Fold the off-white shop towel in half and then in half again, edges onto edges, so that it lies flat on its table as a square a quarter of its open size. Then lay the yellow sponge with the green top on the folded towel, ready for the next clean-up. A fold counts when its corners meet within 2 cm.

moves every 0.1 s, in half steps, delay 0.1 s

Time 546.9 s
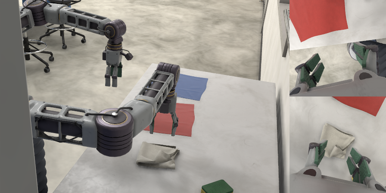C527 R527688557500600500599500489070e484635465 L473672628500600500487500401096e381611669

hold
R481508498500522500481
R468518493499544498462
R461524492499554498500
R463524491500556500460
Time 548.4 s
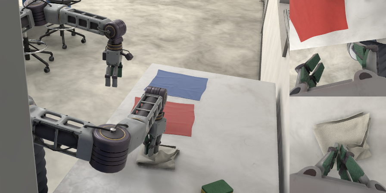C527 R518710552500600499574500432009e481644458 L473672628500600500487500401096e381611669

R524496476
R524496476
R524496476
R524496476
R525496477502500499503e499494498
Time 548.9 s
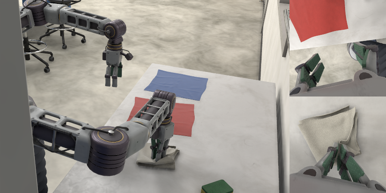C527 R524710546500600499573500432009e480644455 L473672628500600500487500401096e381611669

R525496477502500499503
R526496475500500500496
R523498474500500500496
R525492477
R521484479499500498521
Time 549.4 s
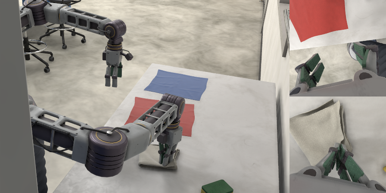C527 R531710539500600500573501432006e479642453 L473672628500600500487500401096e381611670

R512464488
R504444498499498498527
R502434519500488500500
R503438540500476500517
R512450572500458500500
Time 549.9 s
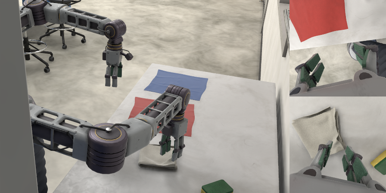C527 R535699539500600500577500436044e480640453 L473671627500600500487500401096e381611670

R517460593500444500508
R517468602500440500500
R515472594499444498504
R510478573499456498500
R505484548501468497500
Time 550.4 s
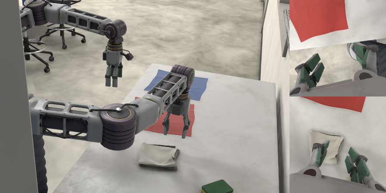C527 R540690562499600500598500478060e485637475 L473672628500600500487500401096e381611670

R502490523502482499500
R499494507
hold
hold
hold
hold
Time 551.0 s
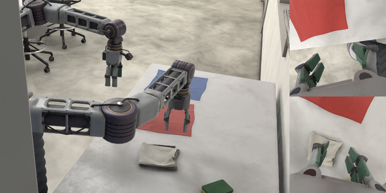C527 R540689567500600500599500489060e485636482 L473672628500600500487500401096e381611670

R499498498
hold
hold
hold
R503520505501500502483
R509544509501500506464
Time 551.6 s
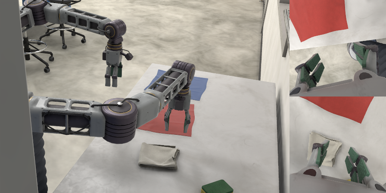C527 R540689567500600500599500489060e485636482 L473672628500600500487500401096e381611670

R510558513500500509500
R510556513502500508474
R507548510
R503538505501500502500
R499534503501500502500
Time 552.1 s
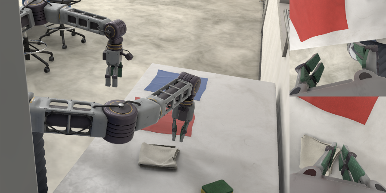C527 R544703570493600501599507489018e485641489 L473672628500600500487500401096e381611670

R499532498
R497530499
R497524499
R497512499
hold
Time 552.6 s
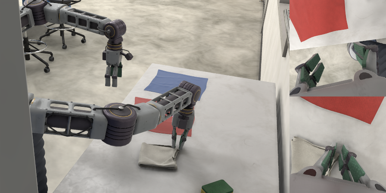C527 R544712570492600501599508489018e484645491 L473672628500600500487500401096e381611670

hold
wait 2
R496498500
R496502500
R497504499
R497504499
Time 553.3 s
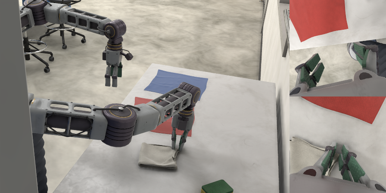C527 R544713570492600501599508489018e484646491 L473672628500600500487500401096e381611670

hold
hold
hold
R497500499
R497502499
hold
R496502497
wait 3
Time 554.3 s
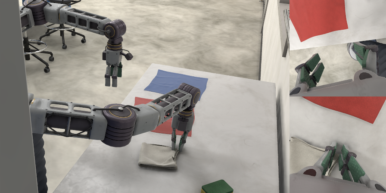C527 R544713570492600501599508489018e484646492 L473672628500600500487500401096e381611670

R495502498
R493502499500500500493
R493502499
R493502499500500500493
R495502498
R495502498
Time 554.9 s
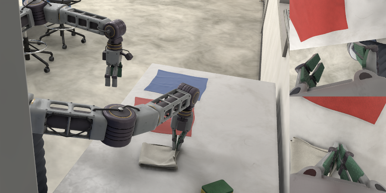C527 R543714570492600500599508489006e484646491 L473672628500600500487500401096e381611670

R493502499
R493504499
R493504499501500497495
hold
R496502497500500500500
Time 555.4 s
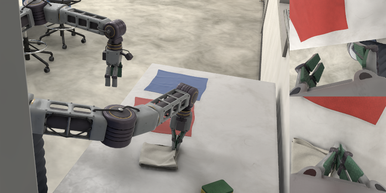C527 R542714570493600501599507489002e484646490 L473672628500600500487500401096e381611670

hold
hold
hold
R498488501
R498480501
R497474504
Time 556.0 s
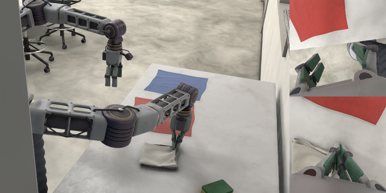C527 R542713570492600500599508489002e484646491 L473672628500600500487500401096e381611670

R496474502
R496480502
hold
hold
hold
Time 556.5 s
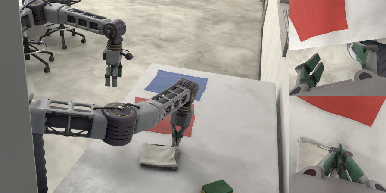C527 R542709571492600500599508489002e484644491 L473672628500600500487500401096e381611670

R500500496
R501504493500502500516
R506504493
R510500493503500501528
R515498495
R515500495500500500500
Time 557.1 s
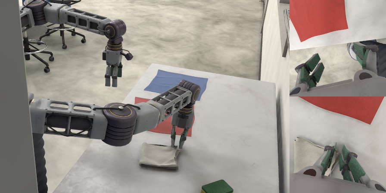C527 R544710570492600501599508489028e484645491 L473672628500600500487500401096e381611670

R508504498
R502506499
R497508499
R496506500
hold
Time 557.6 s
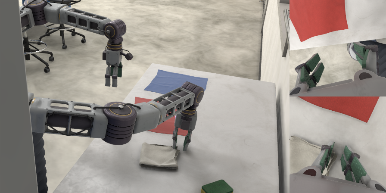C527 R547712570492600501599508489032e484645493 L473672628500600500487500401096e381611670

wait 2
R496498497
R496500497
R497504499
R496504500
R496502500
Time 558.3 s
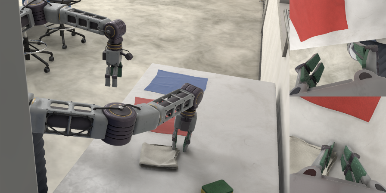C527 R547713570492600501599508489032e484646493 L473672628500600500487500401096e381611670

hold
hold
hold
R493502499
R491502500500500500494
R491502500
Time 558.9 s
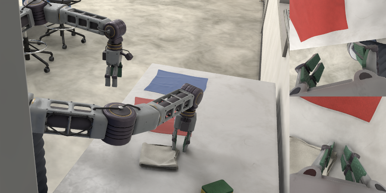C527 R546714570492600501599508489032e484646493 L473672628500600500487500401096e381611670

R491502500502500499488
R490502498
R492502497499500498493
R491502500
R491502500500500500493
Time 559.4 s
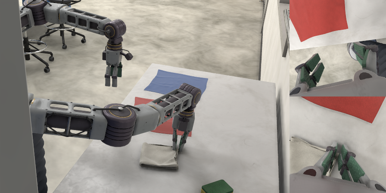C527 R544713570492600501599508489013e484646492 L473672628500600500487500401096e381611670

R492504497
R492502497
R490502498
hold
hold
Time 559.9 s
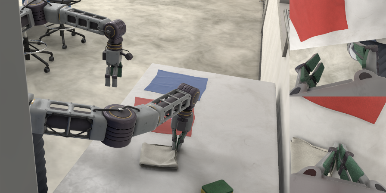C527 R543714570492600501599508489006e484646491 L473672628500600500487500401096e381611670

hold
R494488501
R490478502
R487472506502500499495
R486470507
R486468509
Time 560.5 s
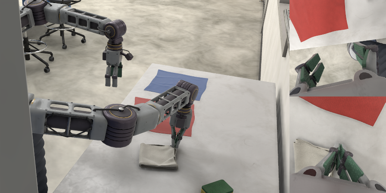C527 R541710571492600501599508489002e484645490 L473672628500600500487500401096e381611670

R486472509
R489482505
hold
hold
hold
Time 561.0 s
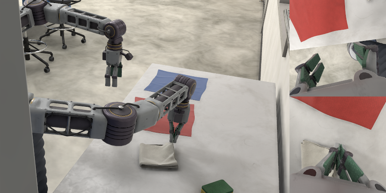C527 R540706573492600502599508489002e485643489 L473672628500600500487500401096e381611670

hold
hold
R497496499499500503500 L509504481496486495491
R498496501500500504500 L522512457492470493477
R500496500501500506500 L533522438489456490500
R499498498501500506500 L541526428485446487472
